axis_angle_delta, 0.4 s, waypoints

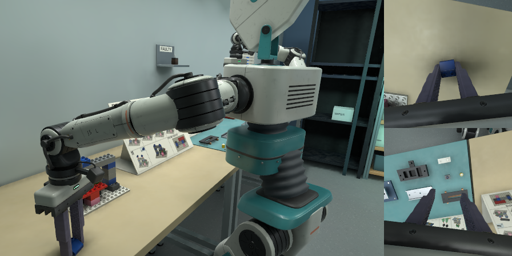R 430 -260 293, 0 0 -100, 0 100 0, 57. L 108 643 15, 0 0 -100, -60 80 0, 31. Base. Camera -449 770 438, 73 -63 -25, -64 -76 4

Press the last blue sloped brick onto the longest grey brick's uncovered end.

right position: 0.0 0.0 0.0; rotation: -0.06 0.89 -0.46 0.1
left position: 0.0 0.0 1.1; rotation: 0.89 -0.46 -0.09 0.1; gripper: 0.1
base: 0.0 0.0 0.0
